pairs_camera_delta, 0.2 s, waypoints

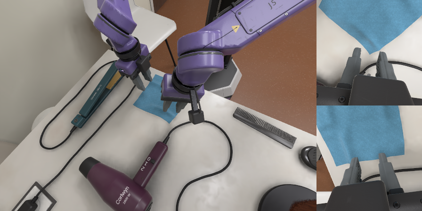R -47 -79 517, 23 50 83, -53 78 -32, 32. L 41 3 457, -16 45 88, 99 9 13, 29. Camera 1241, -12 -44 -89

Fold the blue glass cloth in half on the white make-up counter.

R: position x=+0 y=+0 z=+0 rotation rx=+0.1 ry=+0.1 rz=-0.1 | L: position x=+2 y=-5 z=+5 rotation rx=+1.5 ry=-3.1 rz=-11.0
